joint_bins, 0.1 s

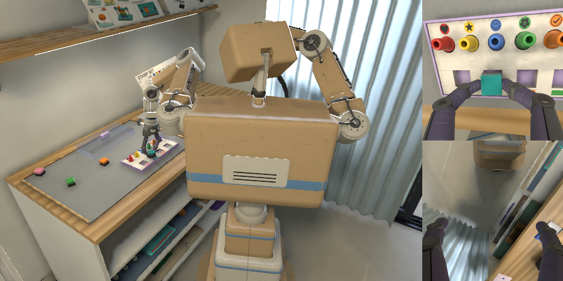R joints 139 -15 -121 56 -85 61 61, 407 -51 1081, 0 0 -100, 0 100 0, 126, tips 0 -74 146, 0 74 147. L joints 115 -7 120 122 48 8 -47, 269 472 832, -9 10 -99, 90 -42 -12, 24, tips 0 19 146, 0 -22 146. Torso joints 432. Base. Camera -800 24 1600, 83 13 -54, 14 -99 -2

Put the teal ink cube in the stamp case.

128 128 128 128 128 128 128 255 128 128 128 128 128 128 128 129 128 129 128 125 127 18 128 128 128 128 128 128 128 128 128 128
